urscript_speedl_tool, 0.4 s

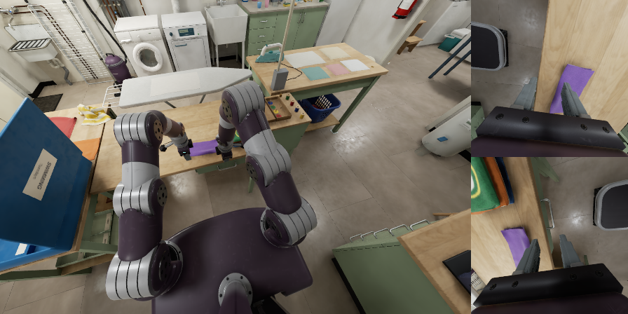R -56 711 478, -7 97 23, 28 24 -93, 40. L -263 711 492, -4 99 14, -28 -14 95, 50. Base. Camera 1642, 0 83 55, 100 0 0

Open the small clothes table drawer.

speedl(in_tool([0.002, 0.008, 0.013, 0.11, 0.01, 0.00]), a=5) # right
rq_move(153) # right
speedl(in_tool([0.000, 0.001, 0.001, 0.00, 0.00, 0.00]), a=5) # left
rq_move(120) # left
set_base([0.000, 0.000, 0.000])
